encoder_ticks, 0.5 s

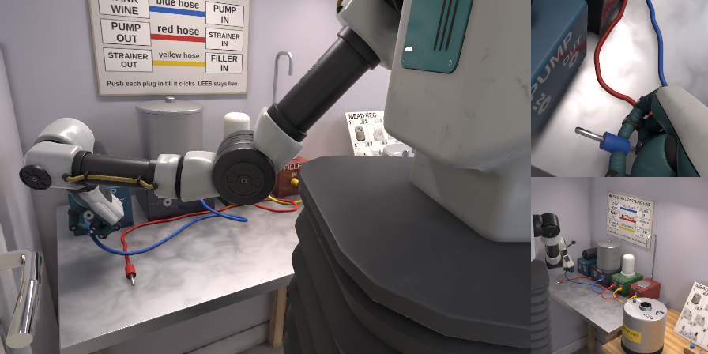R joints 31 7 62 -10 -99 157, 519 -365 48, 47 -4 -88, -82 -38 -43, 4, tips 17 33 106, 18 60 108, 7 45 63, -10 43 56, -22 42 51. Torso joints 430. Base. Camera 234 284 433, -11 -93 -35, -99 9 6
2405,2127,2755,1935,922,3836,4,17,33,106,18,60,108,7,45,63,-10,43,56,-22,42,51,430,0,0,2048

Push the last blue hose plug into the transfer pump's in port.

2413,2134,2727,1942,940,3845,0,20,52,95,22,41,95,7,45,62,-10,43,56,-21,42,51,430,0,0,2048
